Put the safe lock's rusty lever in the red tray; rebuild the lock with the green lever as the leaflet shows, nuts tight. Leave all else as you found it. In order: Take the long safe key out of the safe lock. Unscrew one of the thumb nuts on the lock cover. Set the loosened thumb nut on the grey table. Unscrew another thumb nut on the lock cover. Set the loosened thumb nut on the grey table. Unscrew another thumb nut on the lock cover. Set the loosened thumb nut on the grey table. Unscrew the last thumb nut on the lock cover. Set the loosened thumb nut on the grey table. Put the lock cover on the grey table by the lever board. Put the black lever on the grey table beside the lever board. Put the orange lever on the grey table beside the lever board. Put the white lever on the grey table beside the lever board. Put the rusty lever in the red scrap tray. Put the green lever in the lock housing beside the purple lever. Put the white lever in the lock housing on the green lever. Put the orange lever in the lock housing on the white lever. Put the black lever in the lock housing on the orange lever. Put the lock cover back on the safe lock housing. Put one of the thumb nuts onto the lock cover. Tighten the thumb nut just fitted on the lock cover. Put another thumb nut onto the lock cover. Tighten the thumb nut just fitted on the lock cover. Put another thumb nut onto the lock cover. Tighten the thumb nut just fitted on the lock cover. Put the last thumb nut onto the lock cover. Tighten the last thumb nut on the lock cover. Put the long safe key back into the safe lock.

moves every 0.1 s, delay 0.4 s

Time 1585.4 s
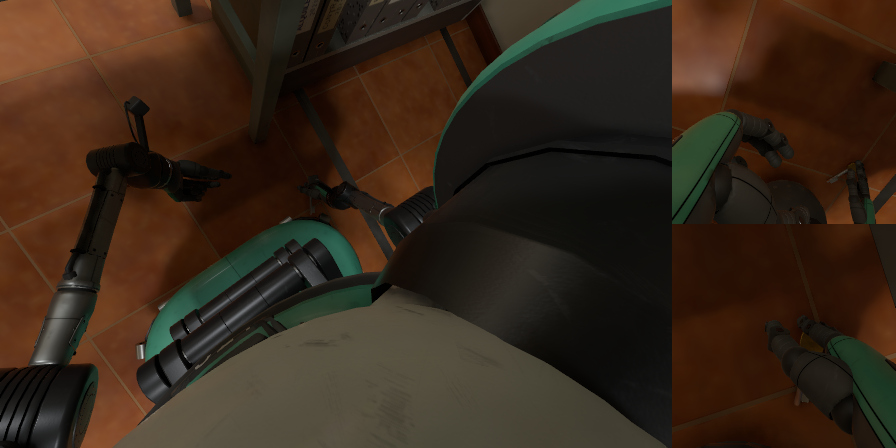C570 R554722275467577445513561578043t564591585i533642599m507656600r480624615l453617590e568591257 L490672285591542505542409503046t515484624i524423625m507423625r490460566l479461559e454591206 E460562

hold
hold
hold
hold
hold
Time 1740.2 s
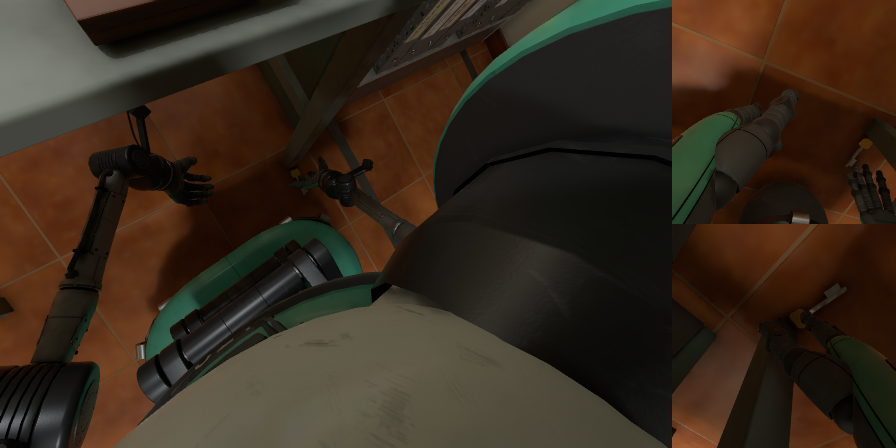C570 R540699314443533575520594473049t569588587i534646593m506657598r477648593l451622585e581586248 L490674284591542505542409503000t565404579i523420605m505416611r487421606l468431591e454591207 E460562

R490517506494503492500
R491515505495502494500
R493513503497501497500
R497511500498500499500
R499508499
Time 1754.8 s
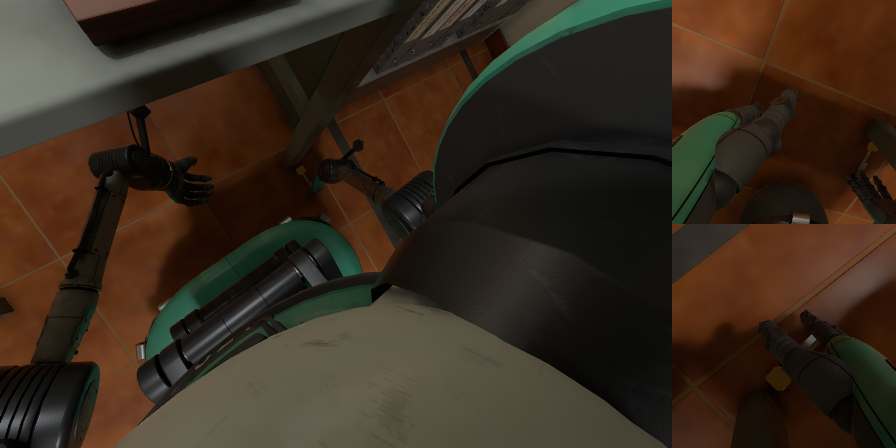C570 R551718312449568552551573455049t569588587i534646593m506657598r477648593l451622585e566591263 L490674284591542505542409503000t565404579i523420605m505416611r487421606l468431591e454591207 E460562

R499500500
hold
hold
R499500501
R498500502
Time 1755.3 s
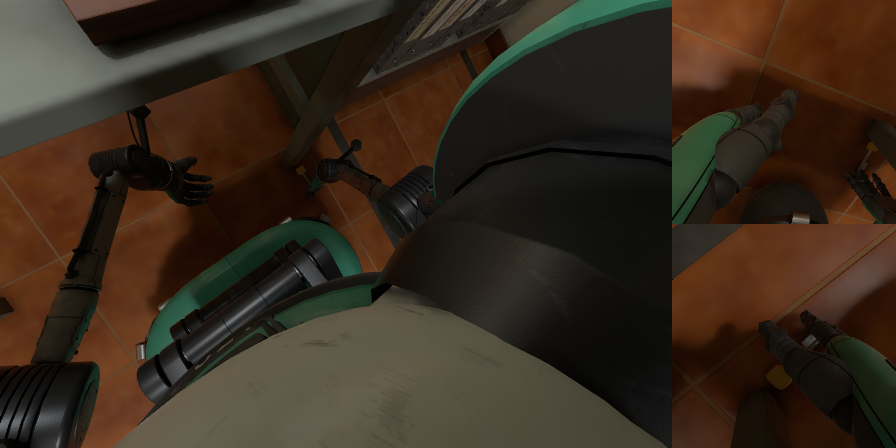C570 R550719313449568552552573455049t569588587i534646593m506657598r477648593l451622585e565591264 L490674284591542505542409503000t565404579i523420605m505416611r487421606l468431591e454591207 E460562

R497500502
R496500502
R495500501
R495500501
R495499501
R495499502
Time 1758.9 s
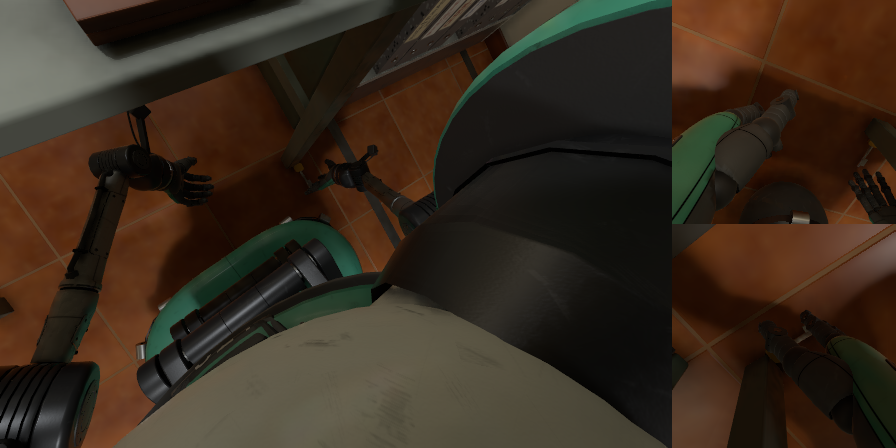C570 R550708313428544554529590466049t569588587i534646593m506657597r477648593l451622584e575589256 L490674285591542505542409503000t565404579i523420605m505416611r487421606l468431591e454591207 E460562

R502491500504500504500
R502492500504500504500
R501492500504500503500
R500491500503501503500
R501492499503501503500
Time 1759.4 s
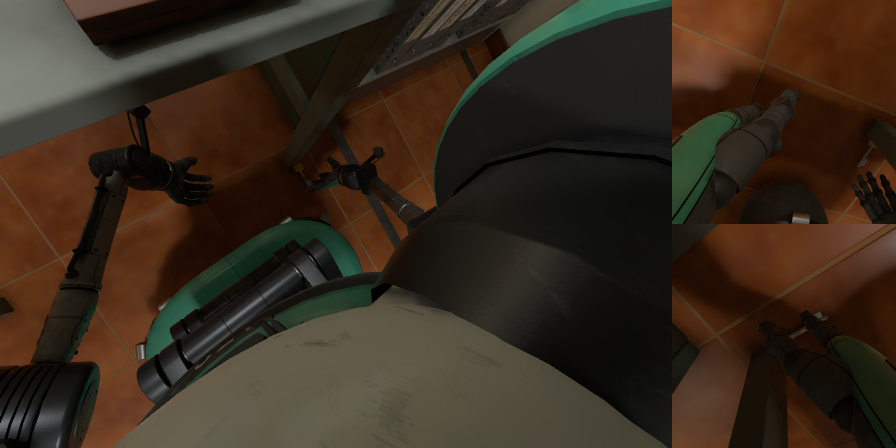C570 R551703312426535557522593471049t569588587i534646593m506657597r477648593l451622584e577588252 L490674284591542505542409503000t565404579i523420605m505416611r487421606l468431591e454591207 E460562

R501493500504500503500
R501493500504500503500
R501494500503501503500
R501495500503500503500
R500495500503500502500
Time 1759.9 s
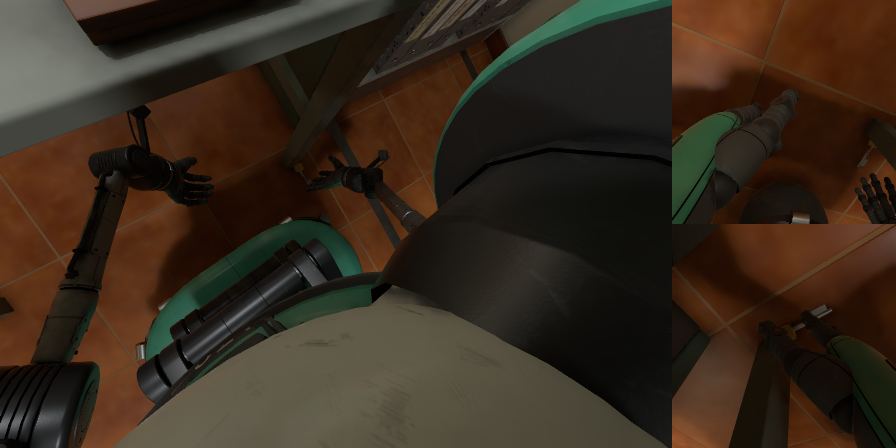C570 R552698313424527560517596477049t569588587i534646593m506657597r477648593l451622584e577588248 L490674284591542505542409503000t565404579i523420605m505416611r487421606l468431591e454591207 E460562

R499496501502500501500
R499497500502500501500
R500497501502500501500
R500498501
R500498501501500501500
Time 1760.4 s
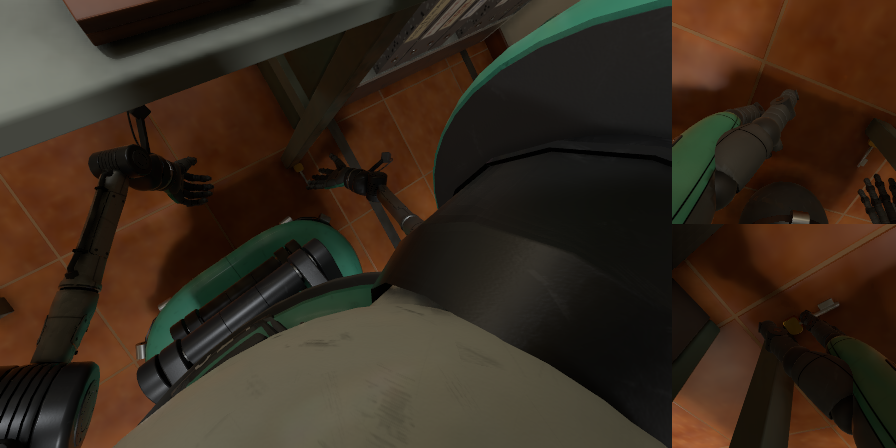C570 R552695313424521561513597482049t569588587i534646593m506657597r477648593l451622584e576587246 L490674284591542505542409503000t565404579i523420605m505416611r487421606l468431591e454591207 E460562

R499499501501500502500
hold
hold
R500499500
hold
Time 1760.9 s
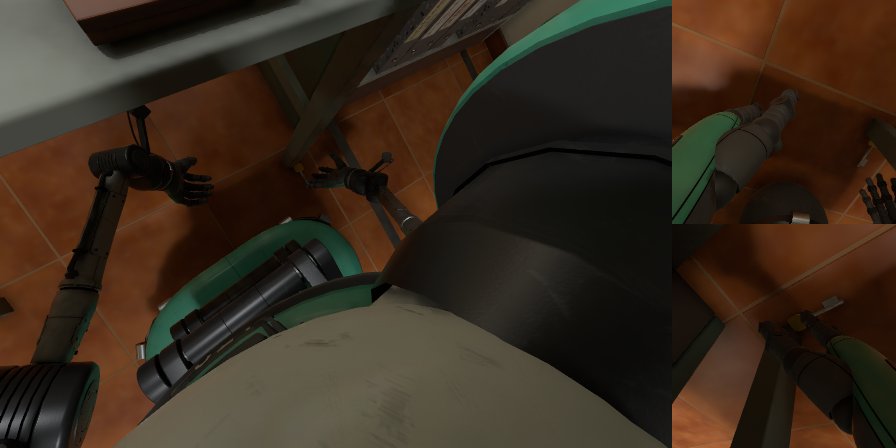C570 R552694313423518562511598484049t569588587i534646593m506657597r477648593l451622584e575588246 L490674285591542505542409503000t565404579i523420605m505416611r487421606l468431591e454591207 E460562

R500500500500500499500
R499503500498500497500
R498506499497500496500
R497508499496500494500
R497508500495500493500
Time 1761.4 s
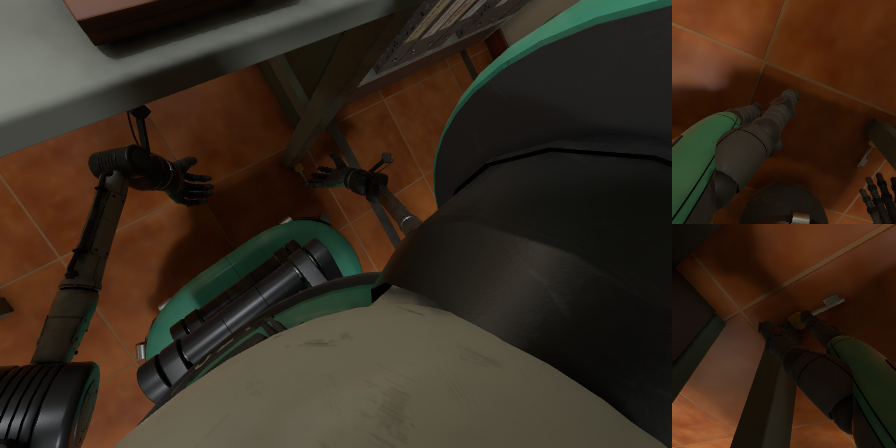C570 R552694313423518562511598484049t569588587i534646593m506657597r477648593l451622584e575588246 L490674284591542505542409503000t565404579i523420605m505416611r487421606l468431591e454591207 E460562

R497509500494500493500
R497511500494500493500
R496512500494499492500
R497513500494499492500
R497513500493499492500
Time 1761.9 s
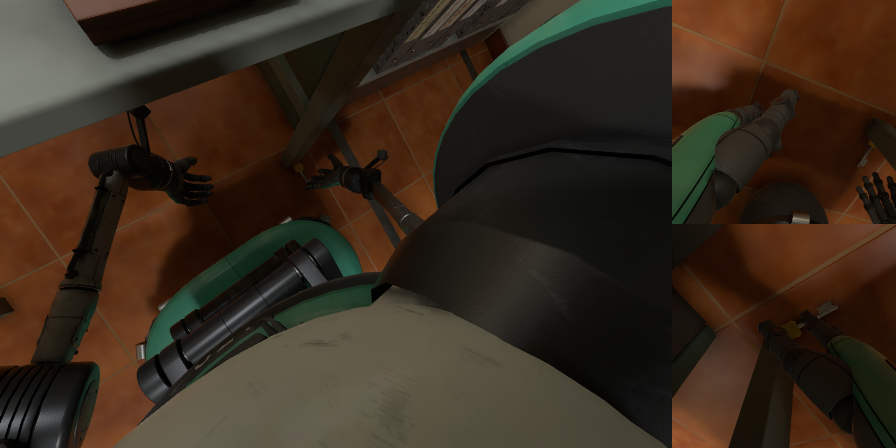C570 R550699313426531560521595477049t569588587i534646593m506657597r477648593l451622584e577587247 L490674285591542505542409503000t565404579i523420605m505416611r487421606l468431591e454591207 E460562

R497513499493500492500
R498513500494500492500
R498514499494500492500
R498513500494499492500e493502518
R498511500494500493500
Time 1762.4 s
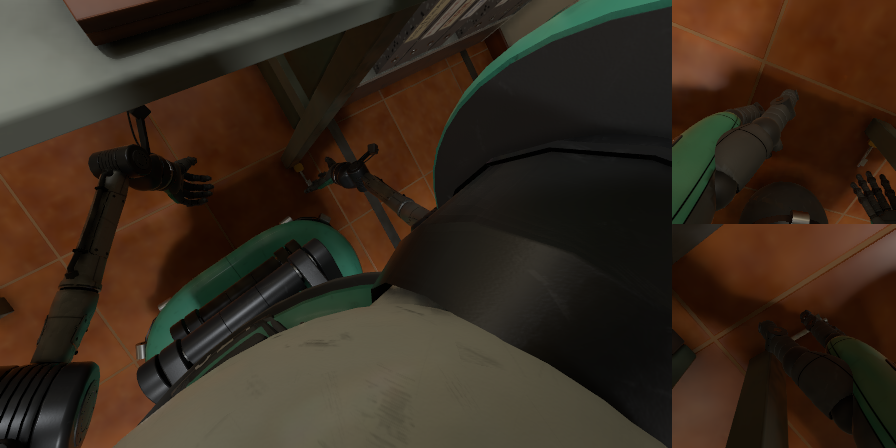C570 R549707313431548554534588467049t569588587i534646593m506657597r477648593l451622584e578587255 L490674284591542505542409503000t565404579i523420605m505416611r487421606l468431591e454591207 E460562

R499510500495500494500
R498510499495500494500
R498509500
R499507501
R500505501
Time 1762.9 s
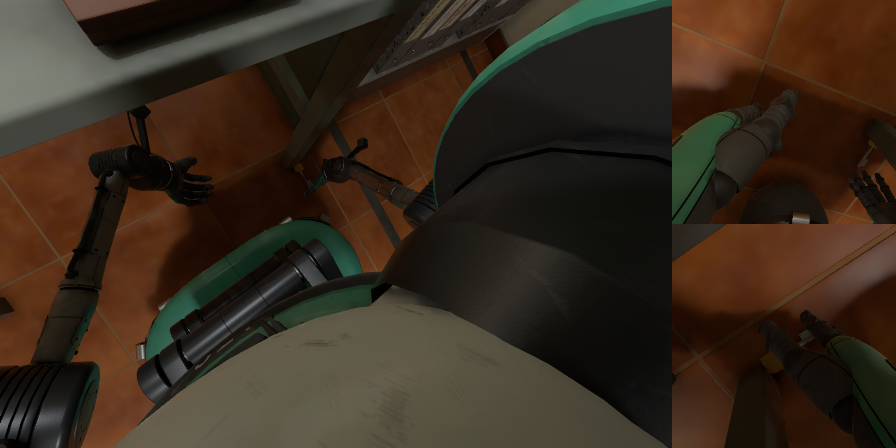C570 R548714312438561549546579459049t569588587i534646593m506657597r477648593l451622584e574589262 L490674284591542505542409503000t565404579i523420605m505416611r487421606l468431591e454591207 E460562

R499504501
R499503501
hold
R500501501
R499501501
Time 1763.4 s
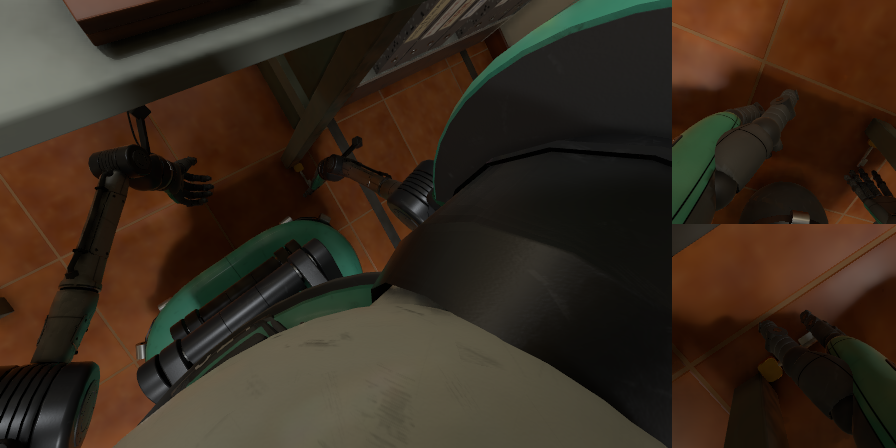C570 R547717313440564547548576457049t569588587i534646593m506657597r477648593l451622584e568590266 L490674285591542505542409503000t565404579i523420605m505416611r487421606l468431591e454591207 E460562

hold
hold
hold
R499500500
R497500500
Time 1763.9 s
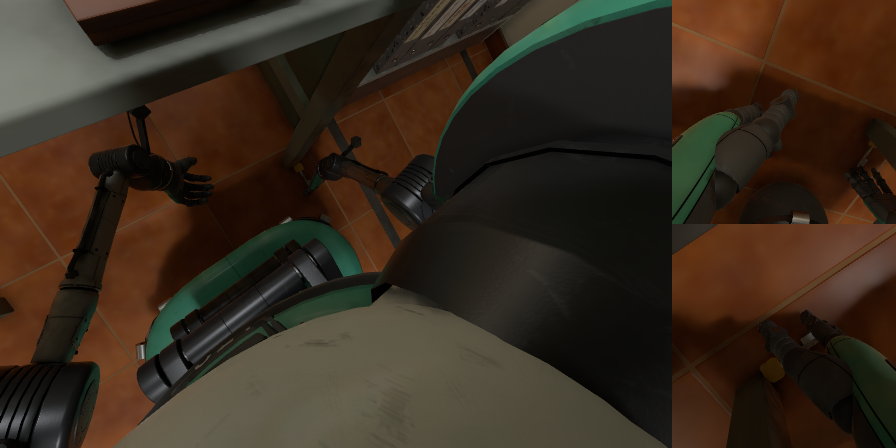C570 R547718313440565547548576457049t569588587i534646593m505658597r477648593l451622584e566591268 L490674285591542505542409503000t565404579i523420605m505416611r487421606l468431591e454591207 E460562

R496499501m501499501
R496499501
R497499502
R496499503m500497504
R496499503
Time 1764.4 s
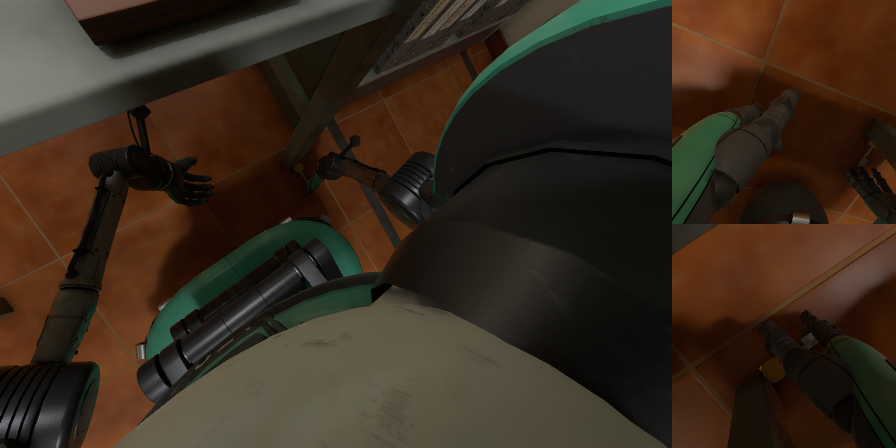C570 R547719313441566546549575456050t569588587i534646593m506658596r477648593l451622584e566591269 L490674285591542505542409503000t565404579i523420605m505416611r487421606l468431591e454591207 E460562

R496498503m501495506
R496498503m502494508
R497497503m502494509
Rm502493509
Rm502493509
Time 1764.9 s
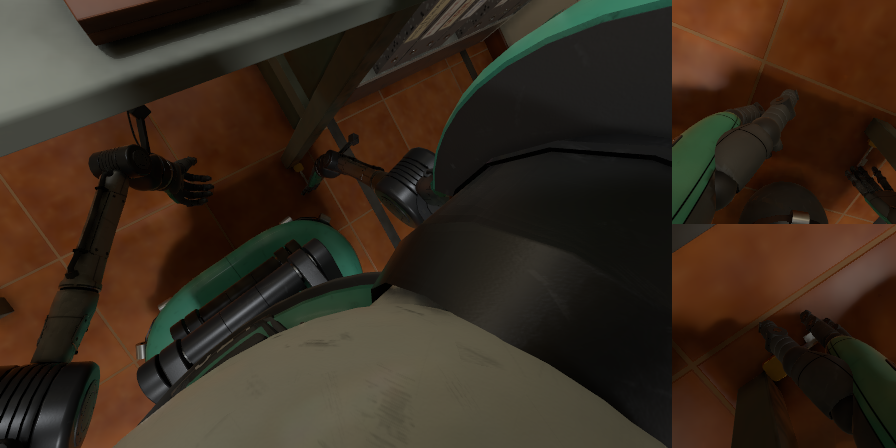C570 R546719314441566546549575455051t569588587i534646593m505660593r477648593l451622584e564591270 L490674285591542505542409503000t565404579i523420605m505416611r487421606l468431591e454591207 E460562

R497498502
Rm502493509
hold
hold
R498497501503500503500m502492510
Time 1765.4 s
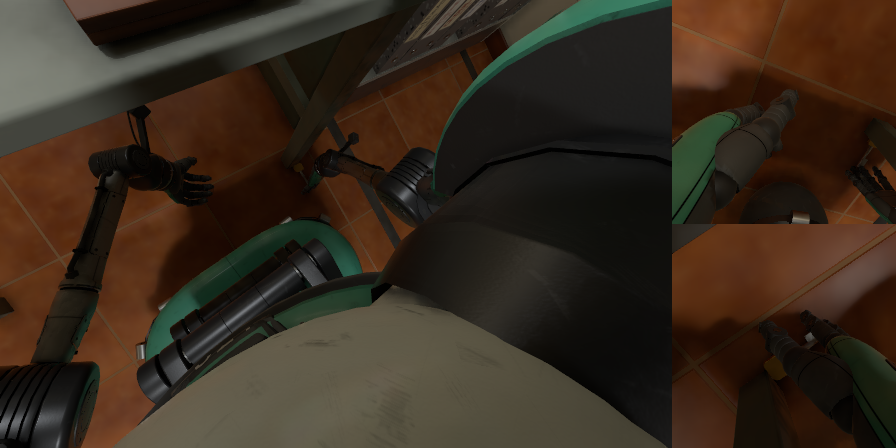C570 R546719315441566546549575455050t569588587i534646593m505658595r477648593l451622584e564591270 L490674285591542505542409503000t565404579i523420605m505416611r487421606l468431591e454591207 E460562

R499495501503500505500
R500494501504500506500m502491511
R500493501505500506500m502492510
R500493500505500506500
R500493501504500507500m502492510
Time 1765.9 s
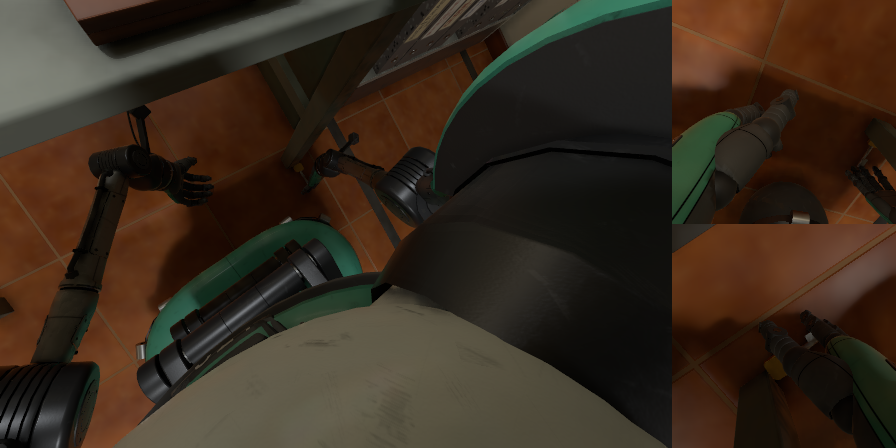C570 R546718315440565546548576455050t569588587i534646593m506658596r477648593l451623584e565591270 L490674285591542505542409503000t565404579i523420605m505416611r487421606l468431591e454591207 E460562

R499493501504500506500
R500492502504500505500
R500492502504500505500m502492509
R500491502503500505500
R500492499503500505500m502496504
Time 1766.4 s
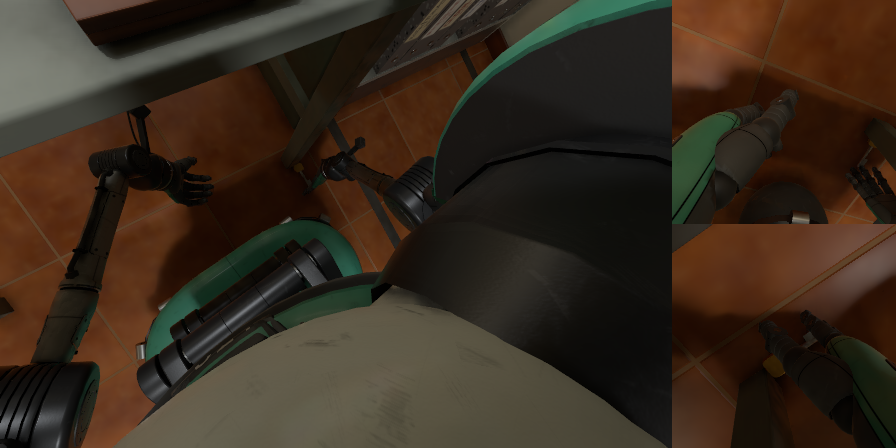C570 R548716313435558549541581458049t569588587i534646593m505657598r477648593l451623583e568590266 L490674285591542505542409503000t565404579i523420605m505416611r487421606l468431591e454591207 E460562

R503493499503500504500m500503496
R502493498502500504500m498507492
R502493499502500503500m498506493
R502496499m499504495
hold
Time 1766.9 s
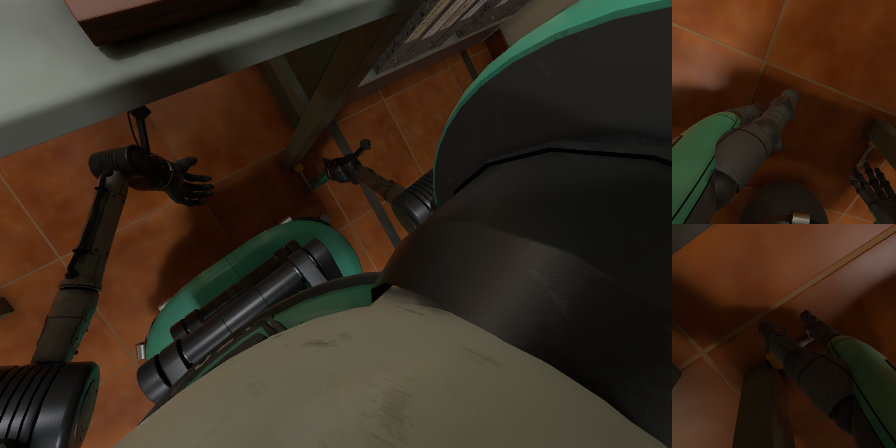C570 R548712314431551551535585462046t569588587i534646593m508650605r477648593l451623583e571590262 L490674284591542505542409503000t565404579i523420605m505416611r487421606l468431591e454591207 E460562

hold
hold
R502500496499502498500
R505500492499504497500
R507500490499506497500
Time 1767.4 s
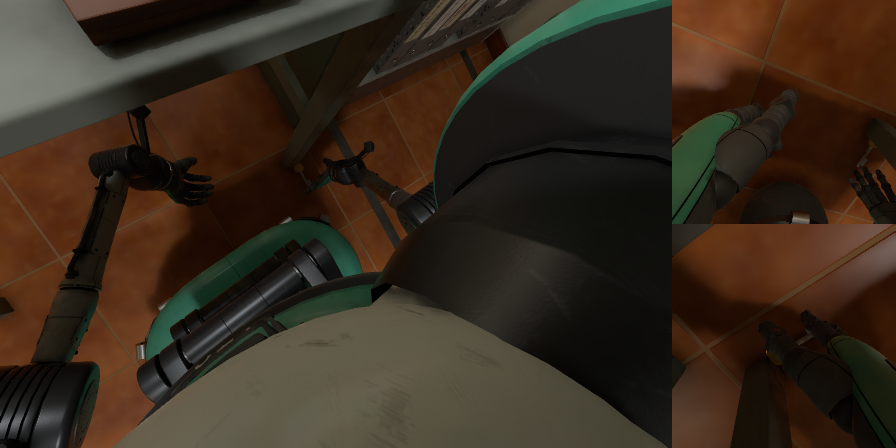C570 R549711313430549552533587463049t569588587i534646593m506657597r477648593l451623583e573590260 L490674285591542505542409503000t565404579i523420605m505416611r487421606l468431591e454591207 E460562

R507501488499507496500
R509501487499507496500
R509500487499506496500e511496493
R508500489498505496500
R507500492499505497500
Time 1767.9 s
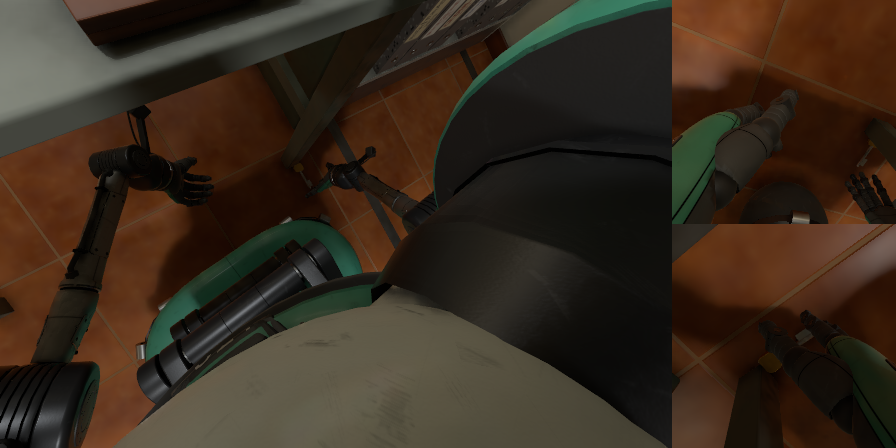C570 R552711310437553557534585459049t569588587i534646593m506657597r477648593l451623583e576588256 L490674285591542505542409503000t565404579i523420605m505416611r487421606l468431591e454591207 E460562

R505500495
hold
hold
hold
Rt504491506i498495506m500498503
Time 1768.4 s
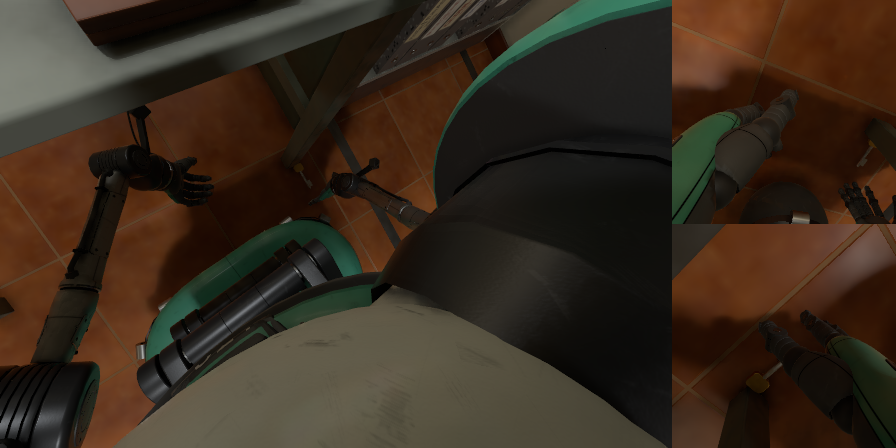C570 R556712305445557561535582455049t569588587i534646593m506657597r477648593l451623583e579587252 L490674285591542505542409503000t565404579i523420605m505416611r487421606l468431591e454591207 E460562

Rt502461524i493484518m499487514r502495506l501500501
Rt480429536i489470525m498470522r506482518l507495507
Rt449417528i490469522m498464521r508474522l513489514
Rt452439513i494477513m499465513r507473518l517485515
Rt464467499r505477511l513489510
Rt485487497m500489502r502485505l508494505
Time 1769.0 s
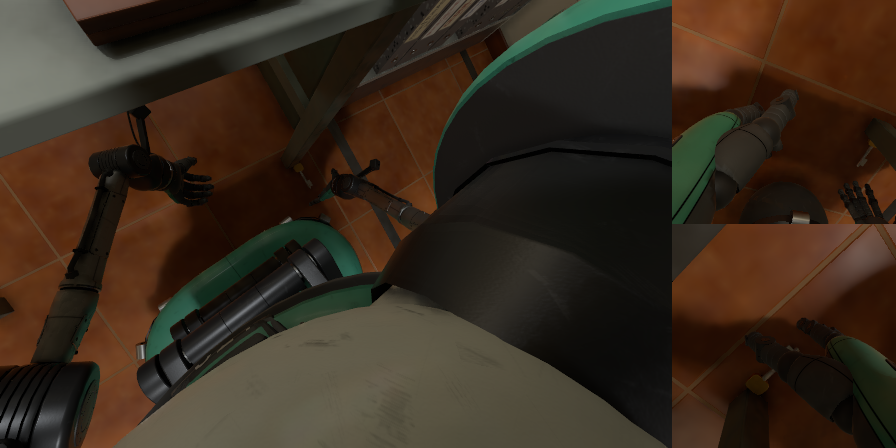C570 R556712305445557561535582455070t570551611i527629611m505642612r480641602l453622586e579587252 L490674285591542505542409503000t565404579i523420605m505416611r487421606l468431591e454591207 E460562

Rt493495498l503497502
hold
R500502499499501498500
R500505498498502497500
R501507497498502497500
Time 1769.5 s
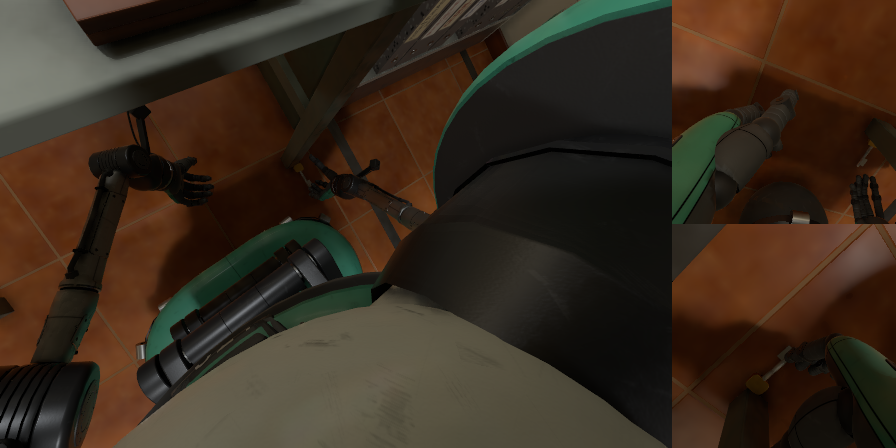C570 R556712305445557561535582455096t516489623i521606624m504607625r487607621l471606601e579587252 L490674285591542505542409503000t565404579i523420605m505416611r487421606l468431591e454591207 E460562

R502508498498502497500
R501508497498502496500
R500509496498502496500
R501509496498502496500
R501509496497502496500
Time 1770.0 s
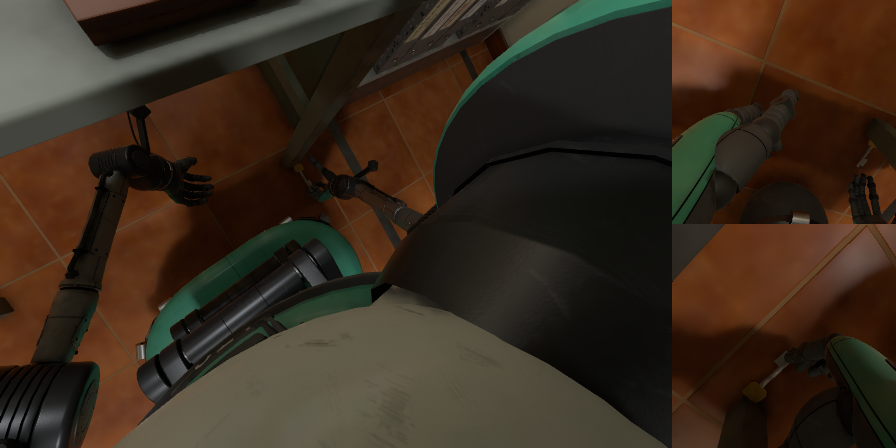C570 R557715304449561560537579451096t515488623i521606624m504606625r487607621l471604602e576588253 L490674285591542505542409503000t565404579i523420605m505416611r487421606l468431591e454591207 E460562

R500508497497502496500
R500507498498502496500
R500507499498503497500
R499507501497502497500
R499506501
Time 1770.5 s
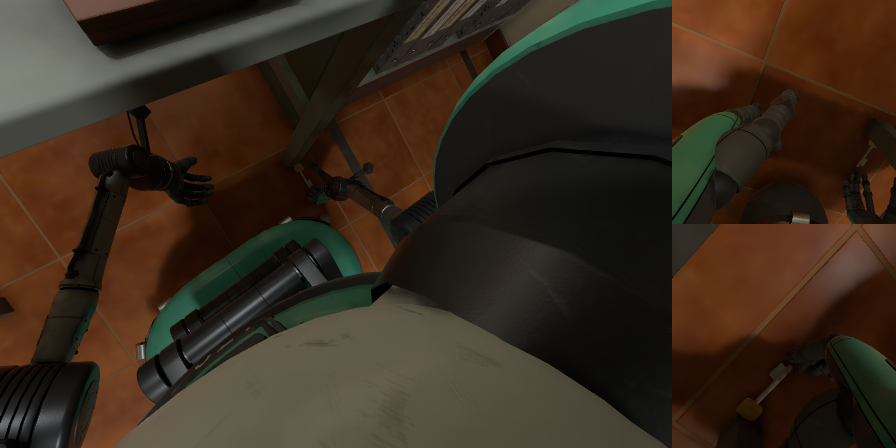C570 R557719302456567559541574447096t515488623i521606624m504606625r487607621l471604602e569591255 L490674285591542505542409503000t565404579i523420605m505416611r487421606l468431591e454591207 E460562

R499504501499501499500
R499502502
R499501502
R499501502
hold
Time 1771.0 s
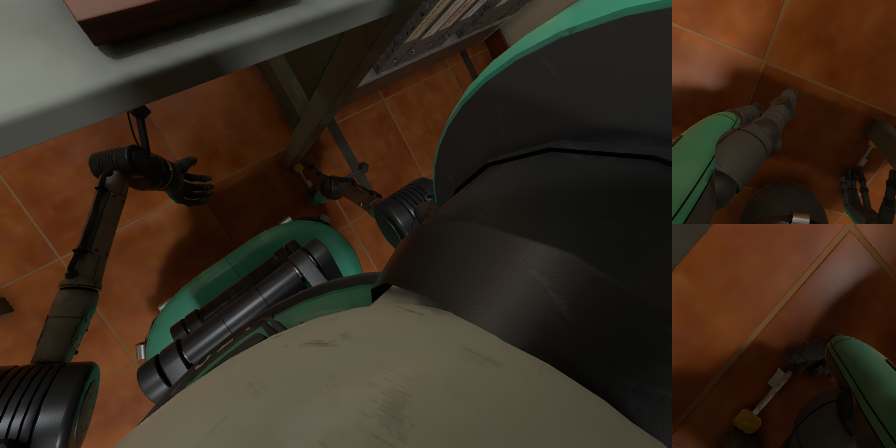C570 R557723302460571558543570443096t515488623i521606624m504606625r487607621l471604602e563592260 L490674284591542505542409503000t565404579i523420605m505416611r487421606l468431591e454591207 E460562

hold
hold
hold
hold
hold
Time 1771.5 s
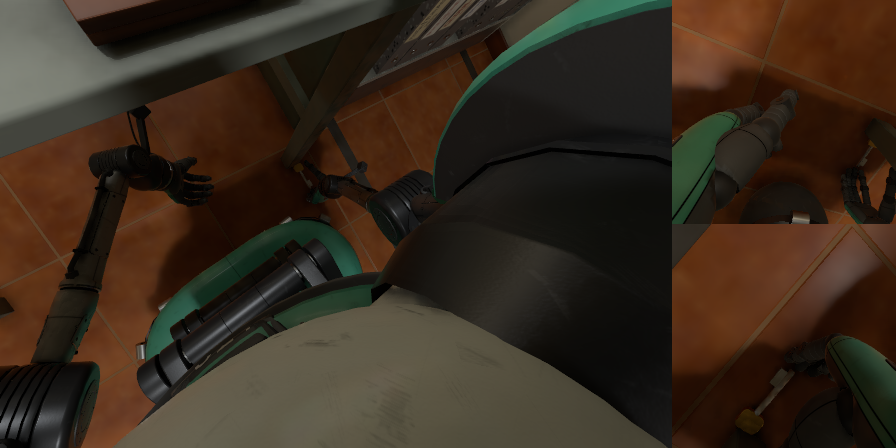C570 R557723303461571558542570443096t515488623i521606624m504606625r487607621l471604602e562592262 L490674285591542505542409503000t565404579i523420605m505416611r487421606l468431591e454591207 E460562

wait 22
R500499501
R499500503
R498500504
R498500504
R499500502
R498500503
hold
R498499502501500500500
R499499502502499501500
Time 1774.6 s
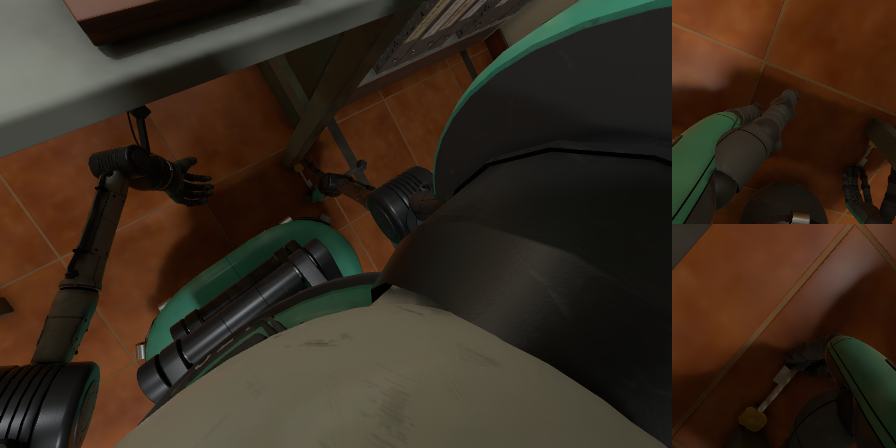C570 R556724304461571558542570443096t515488623i521606624m504607625r487607621l471604602e561592264 L490674285591542505542409503000t565404579i523420605m505416611r487421606l468431591e454591207 E460562

R499498502502499502500m501498501
R500497502502499503500
R501496502502499504500m501497501
R501495501502499504500
R500494501502498504500m500495501
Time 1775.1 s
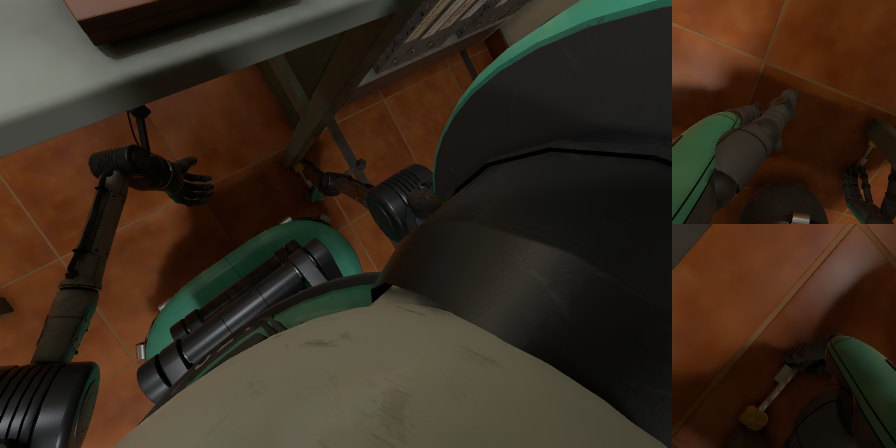C570 R556724304460571558543571443096t515488623i521606624m503608625r487607621l471604602e561592264 L490674285591542505542409503000t565404579i523420605m505416611r487421606l468431591e454591207 E460562

R500493500502498505500
R501493500502499505500
R501493501502499504500m500494501
R501493501502499504500
R500492501502499504500
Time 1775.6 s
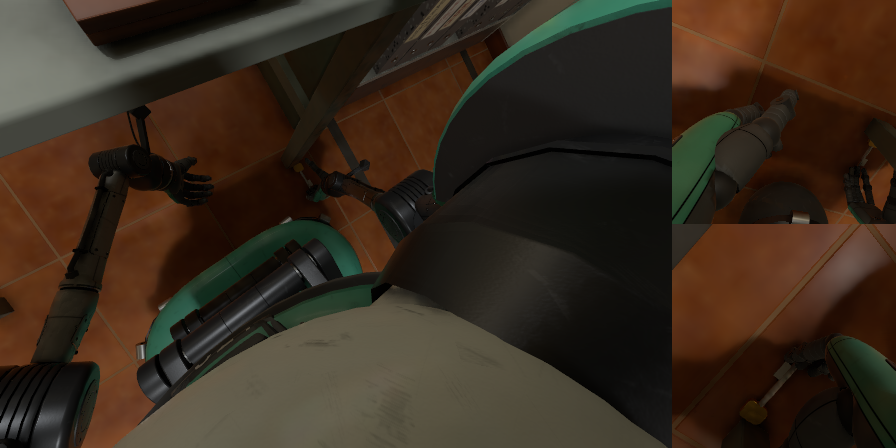C570 R556721304454567559540574446096t515488623i521606624m504608625r487607621l471604602e566591261 L490674285591542505542409503000t565404579i523420605m505416611r487421606l468431591e454591207 E460562

R500492501502499504500m501493501
R500493502502499504500m501493502
R500493502503500504500
R499492503503501504500m501492502
R499492503503501504500
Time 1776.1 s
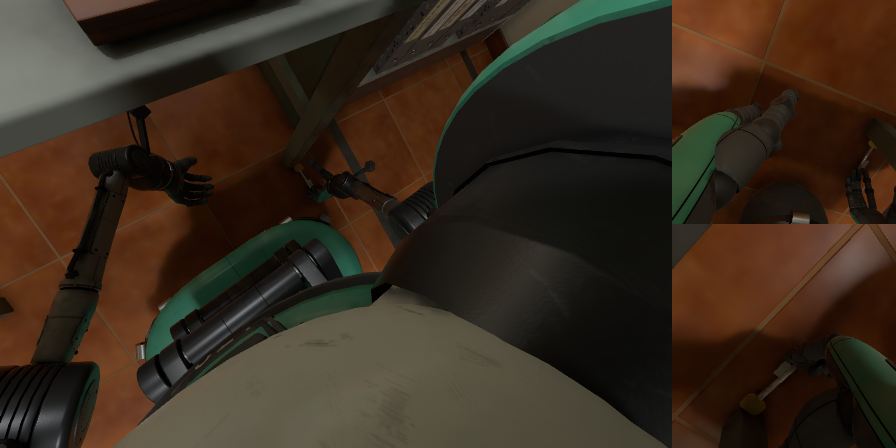C570 R557718304449562559535578448096t515488623i521606624m504608625r487607621l471604602e571590257 L490674284591542505542409503000t565404579i523420605m505416611r487421606l468431591e454591207 E460562

R499492503504500504500
R497491503505500504500m500491501
R499492499504501503500m499503499
R500492500503501503500m499506499
R501493501503500503500
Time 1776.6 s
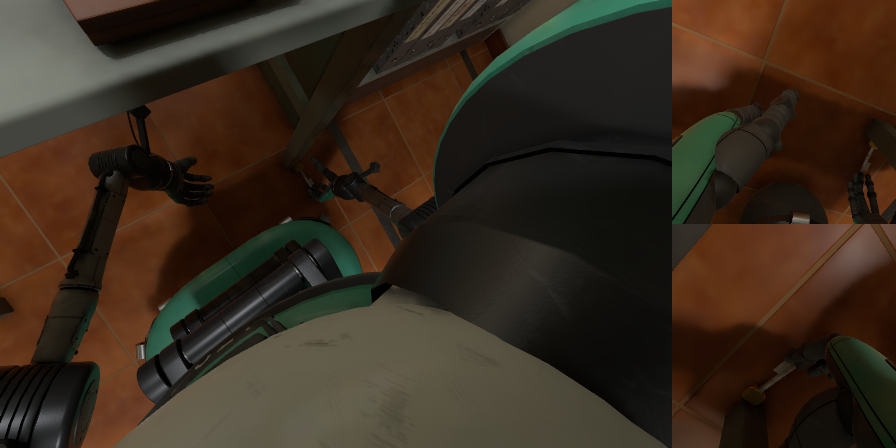C570 R557715305445557561530582451096t515488623i521606624m505604626r487607621l471604602e574589253 L490674285591542505542409503000t565404579i523420605m505416611r487421606l468431591e454591207 E460562

R500494501504500503500
R499494501504500502500
R499494500503500502500
R500495501502500502500
R500496500
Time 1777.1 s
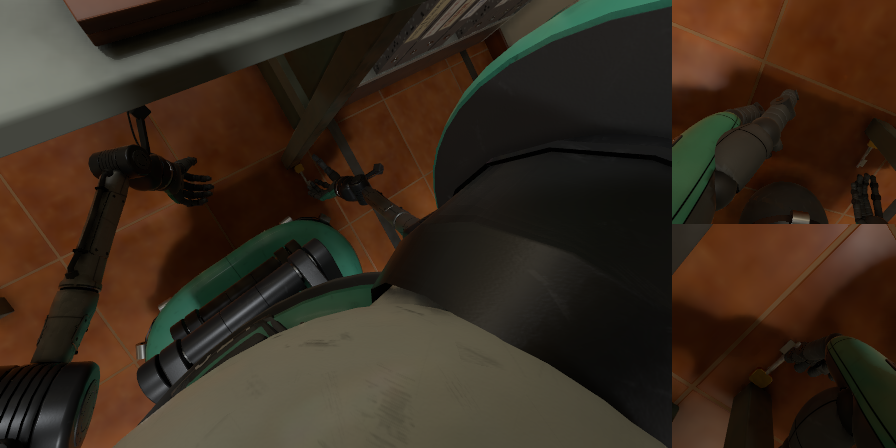C570 R557710305443550565525586456096t515488623i521606624m504606626r487607621l471604602e575588249 L490674285591542505542409503000t565404579i523420605m505416611r487421606l468431591e454591207 E460562

R500497500501501501500
R500498500
R499498500501500501500
hold
R500500500
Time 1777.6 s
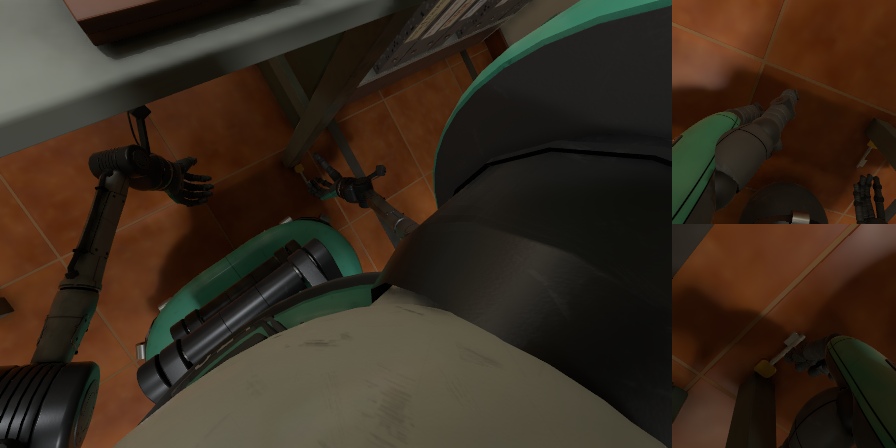C570 R557708306441546567522589459096t515488623i521606624m504606626r487607621l471604602e575588246 L490674285591542505542409503000t565404579i523420605m505416611r487421606l468431591e454591207 E460562

hold
hold
hold
hold
hold
